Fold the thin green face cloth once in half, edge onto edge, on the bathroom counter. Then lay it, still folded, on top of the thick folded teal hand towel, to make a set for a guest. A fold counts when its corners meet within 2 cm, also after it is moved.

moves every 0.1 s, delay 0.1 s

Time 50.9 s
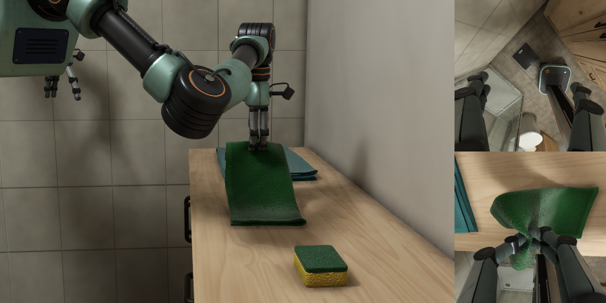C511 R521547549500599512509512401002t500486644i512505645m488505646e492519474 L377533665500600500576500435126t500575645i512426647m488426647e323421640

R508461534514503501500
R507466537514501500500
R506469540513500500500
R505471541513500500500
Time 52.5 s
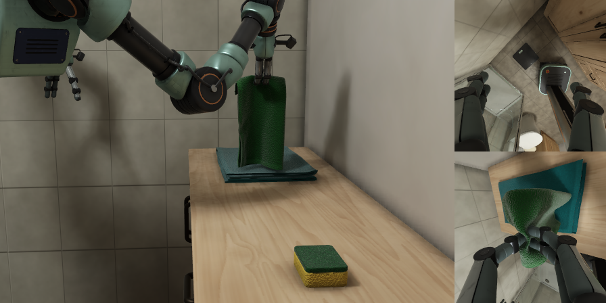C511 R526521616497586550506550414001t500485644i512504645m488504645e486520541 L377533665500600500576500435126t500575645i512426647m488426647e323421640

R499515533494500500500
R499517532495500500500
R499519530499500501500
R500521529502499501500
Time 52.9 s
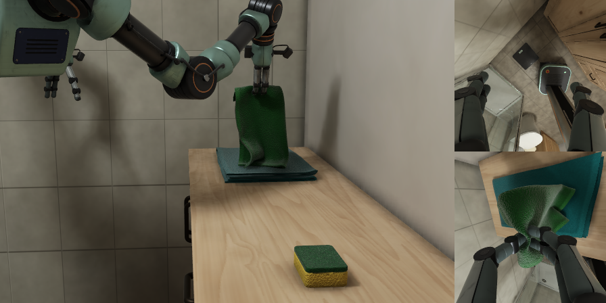C511 R526529631496590544506544410001t500485644i512504645m488504645e481513552 L377533665500600500576500435126t500575645i512426647m488426647e323421640

R500523527504499501500
R500524526504500501500
R500526526504501500500
R499526525504501499500
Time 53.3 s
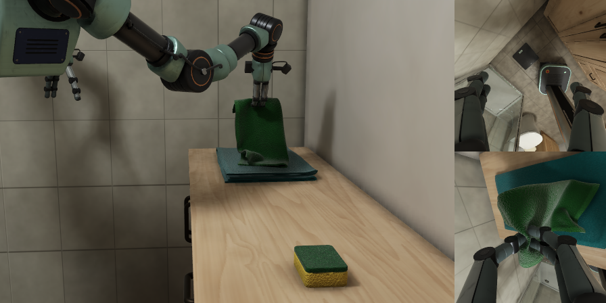C511 R526540644494588548506548413001t500485644i512504645m488504645e480510556 L377533665500600500576500435126t500575645i512426647m488426647e323421640

R499526523504501499500
R500526522505501499500
R499528521505501498500
R500527520505502497500
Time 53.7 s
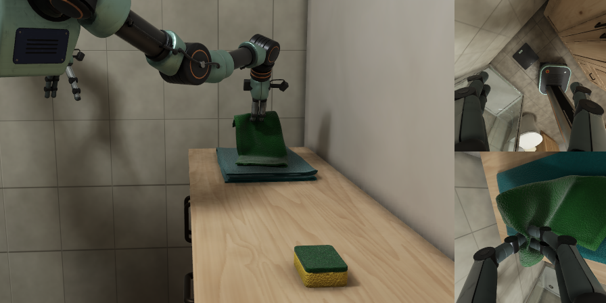C511 R526552654496585553506553415001t500485644i512504645m488504645e479505560 L377533665500600500576500435126t500575645i512426647m488426647e323421640

R499526517508504496500
R498525516511505494500
R498524513512506493500i500481490
R499520511512506493500
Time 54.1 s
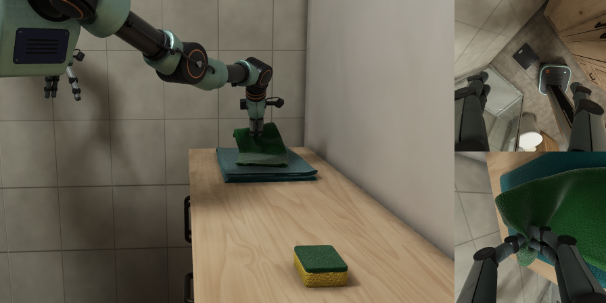C511 R526563663506577564505564423001t500485644i512503645m488504645e475508561 L377533665500600500576500435126t500575645i512426647m488426647e323421640

R499516508509504494500
R499510505506503496500
R499504501504502498500
hold
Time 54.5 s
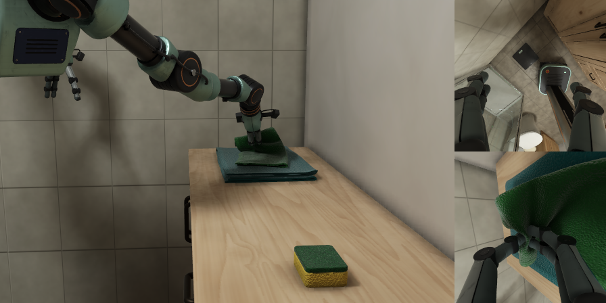C511 R526569666514570570506570429001t500485645i512503645m488503645e473511560 L377533665500600500576500435126t500575645i512426647m488426647e323421640

hold
hold
hold
hold
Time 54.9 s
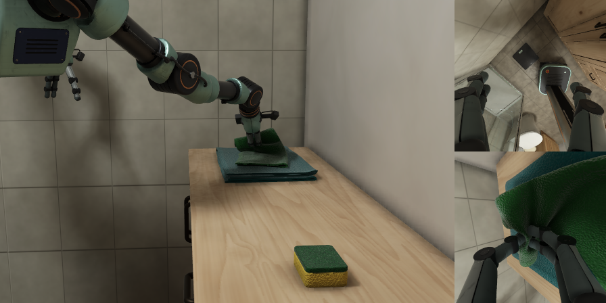C511 R526569666514569571506571429001t500485645i512503645m488503645e473512560 L377533665500600500576500435126t500575645i512426647m488426647e323421640

hold
R499497497
hold
hold
hold
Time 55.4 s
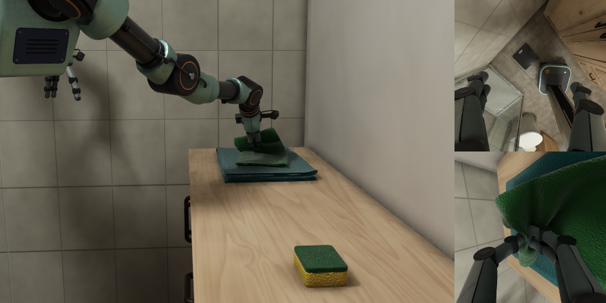C511 R526568666514569571506571429001t500485645i512503645m488503645e472513560 L377533665500600500576500435126t500575645i512426647m488426647e323421640

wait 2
Rt500525487i500483491m500482491
Rt500516493i500493496m500493496
Rt500502499i500508501m500508501
Rt500496501i500515502m500515502
Rt500494501i500516501m500515501
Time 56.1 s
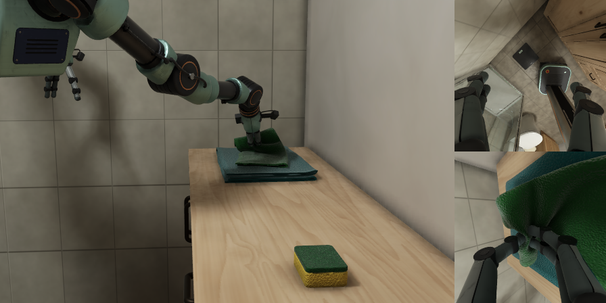C511 R526568666514569571506571429006t500485645i512508645m488508646e472513560 L377533665500600500576500435126t500575645i512426647m488426647e323421640

Rt500494501i500513501m500513501
Rt500497500i500505500m500505500
Ri500500501m500501500
R500496497499499500500t500493500i500506500m500506500
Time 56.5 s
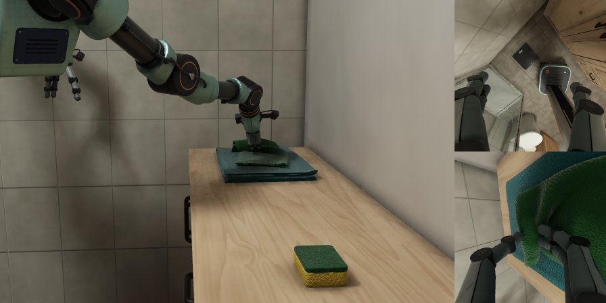C511 R526568666514569571506571430025t500479645i512521647m488521647e472513560 L377533665500600500576500435126t500575645i512426647m488426647e323421640

R500489496497498502500t500485500i500514500m500514500
R501480494494497504500t500478500i500522500m500522500
R501474491492496505500t500474500i500526500m500526500
R501470487491495505500t500475500i500526500m500526500
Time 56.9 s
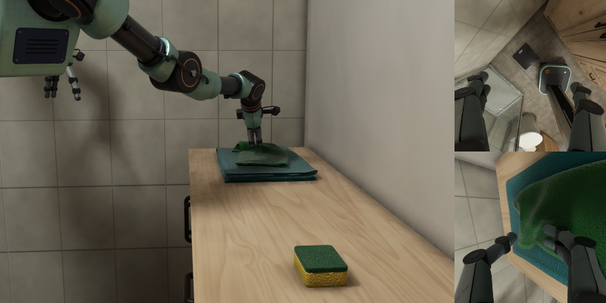C511 R526563664509574567506566425057t500462646i512536647m488536647e475509561 L377533665500600500576500435126t500575645i512426647m488426647e323421640

R501470483492496505500
R500473478494498504500
R501474472495498502500
R501476468496499501500
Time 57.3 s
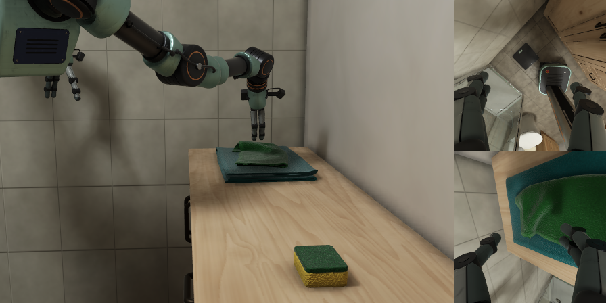C511 R526552657501581558505558419098t500442646i512557647m488557647e477510558 L377533665500600500576500435126t500575645i512426647m488426647e323421640

R501478465496499502500
R501481462496499502500
R501484459497498502500
R502487458497499501500
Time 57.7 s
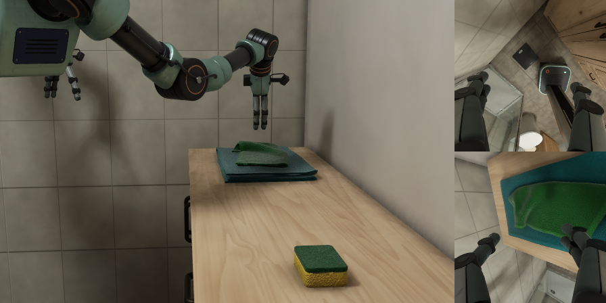C511 R527543641499584554506554416099t500441646i512558647m488558647e478518551 L377533665500600500576500435126t500575645i512426647m488426647e323421640

R502490460497499501500
R501493465
R500496474498499501500
R500497484
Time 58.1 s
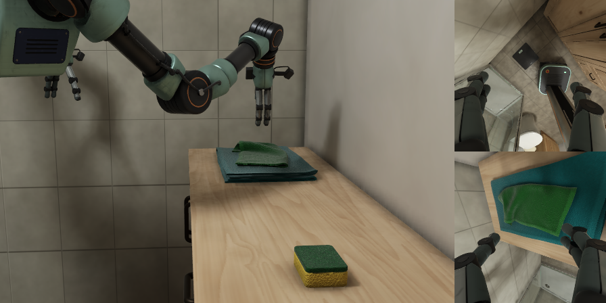C511 R527539625498586551506551414099t500441646i512558647m488558647e480523542 L377533665500600500576500435126t500575645i512426647m488426647e323421640

R500498493
hold
hold
hold
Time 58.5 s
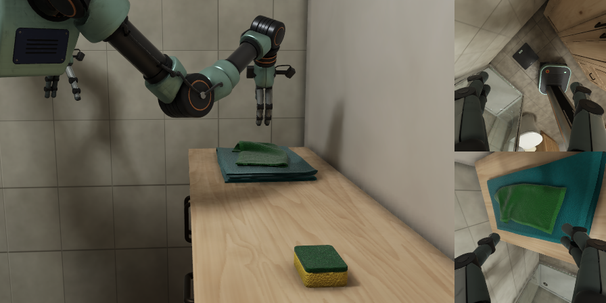C511 R527539623497587550506550413099t500441646i512558647m488558647e481524541 L377533665500600500576500435126t500575645i512426647m488426647e323421640

hold
hold
R500499499
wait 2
R500499499t500502501i500499500m500499500
Rt500523506i500496503m500496503
Rt500548507i500470507m500470507
Rt500570498i500462509m500462509
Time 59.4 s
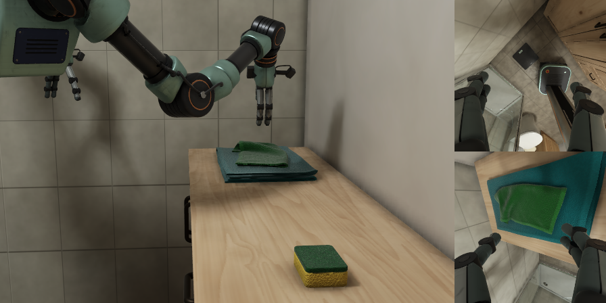C511 R527539623497587550506550414086t500452650i512556649m488556648e481523541 L377533665500600500576500435126t500575645i512426647m488426647e323421640

Rt500578479i500459506m500459506
Rt500557476i500476502m500476502
Rt500533480i500488500m500488500
Rt500517488i500495500
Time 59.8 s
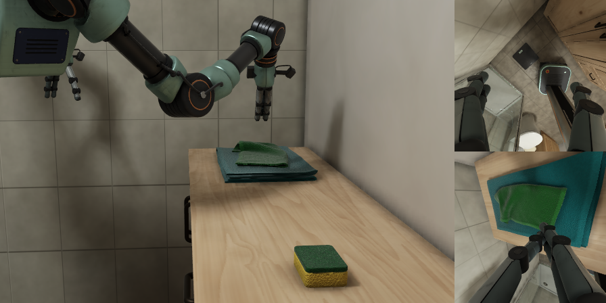C511 R527539623497587550506550414000t500522643i512524658m488524658e481523541 L377533665500600500576500435126t500575645i512426647m488426647e323421640

Rt500508495i500484493m500481492
Rt500495499i500481479m500482480
Rt500484501i500482460m500486460
Rt500481502i500492459m500492459
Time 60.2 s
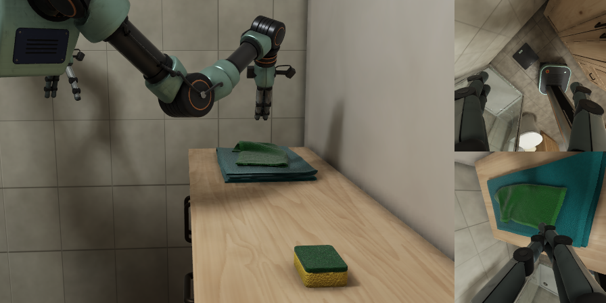C511 R527539623497587550506550414000t500521642i512516649m488516649e481523541 L377533665500600500576500435126t500575645i512426647m488426647e323421640

Rt500478505i500496469m500498468
Rt500481508i500501480m500499479
Rt500481512m500498484
Rt500481513i500498487
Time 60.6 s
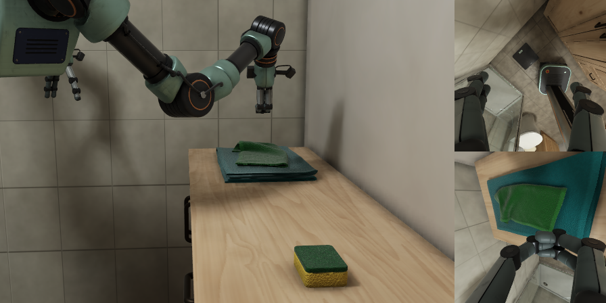C511 R527539623497587550506550414000t500525626i512515623m488516623e481523541 L377533665500600500576500435126t500575645i512426647m488426647e323421640

R498499502t500479516i500498488m500497488
R495496508502500501500t500478517m500497488
R492493515504500501500t500477518i500498489m500498489
R489491522505500501500t500476519i500498489
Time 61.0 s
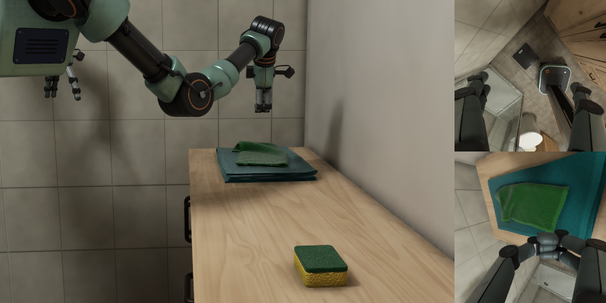C511 R526538626496586551506551414000t500526623i512517620m488518620e480523543 L377533665500600500576500435126t500575645i512426647m488426647e323421640

R486491527506500500500t500476519i500499489m500499489
R486490528507500500500
R488490524506501501500t500475519i500499489m500500490
R491492518504501501500t500475520i500500490m500500490
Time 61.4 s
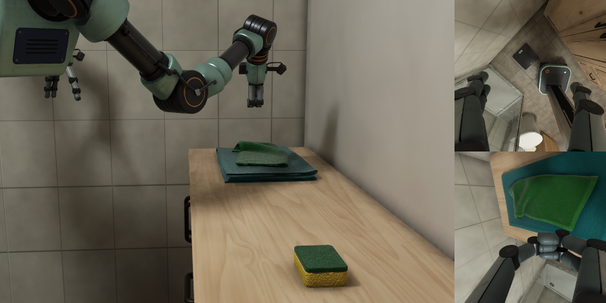C511 R521534638496581559505559419000t500527622i512517620m488518620e476521550 L377533665500600500576500435126t500575645i512426647m488426647e323421640

R494495511503500500500t500475520
Rt500474520i500501490m500501490
hold
Rt500473521
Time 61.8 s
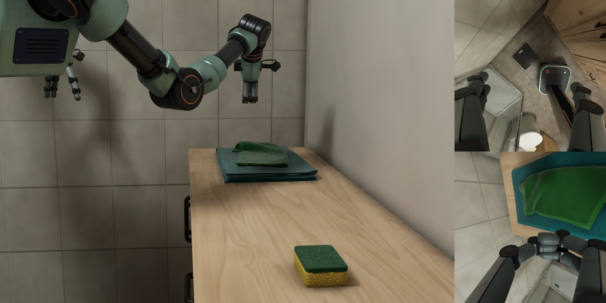C511 R519533642496579561505561421000t500527621i512518620m488519619e475520551 L377533665500600500576500435126t500575645i512426647m488426647e323421640

Rt500473521
R500499499m500498490
Rt500472521i500501494m500501494
Rt500465525i500503500m500503500
Rt500445531i500517517m500517517
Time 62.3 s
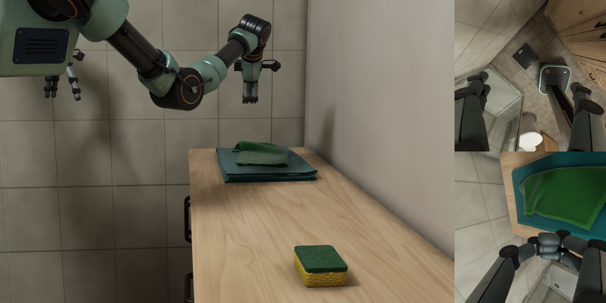C511 R519533643496579561505561421000t500526621i512517620m488518620e475520551 L377533665500600500576500435126t500575645i512426647m488426647e323421640

Rt500416531i500542527m500542527
Rt500404520i500555523m500554523
Rt500427500i500548510m500547510
Rt500464491i500524500m500523500
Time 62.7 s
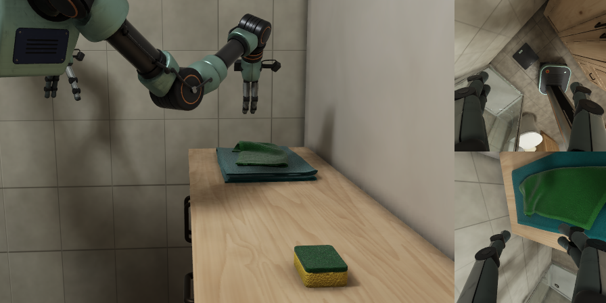C511 R519533643496579561505561421116t500436650i512569648m488569648e475520551 L377533665500600500576500435126t500575645i512426647m488426647e323421640

Rt500486495i500508499m500508499
Rt500496499
Rt500503500i500497500m500497500
R499499499501499499500t500512500i500488500m500487500
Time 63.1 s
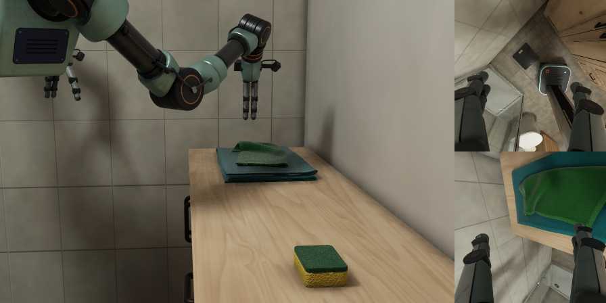C511 R519533643496579561505561421126t500424646i512576647m488576647e475520551 L377533665500600500576500435126t500575645i512426647m488426647e323421640

R499499500501497497500t500512500i500487500m500487500
R499498502501495494500t500509499i500491499m500491499
R499497503502493491500t500507499i500491499m500491499
R498497505503491488500t500506500i500490500m500490500
